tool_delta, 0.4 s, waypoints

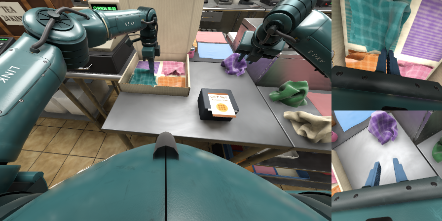R 319 221 430, 28 77 58, 90 0 -43, 30. L -70 320 516, 0 100 0, 10 0 100, 4. Base. Head 0 52. Camera 377, 0 79 62, 100 0 0

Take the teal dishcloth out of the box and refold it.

R500500500 L505498484500500500496 B500500500 E499500
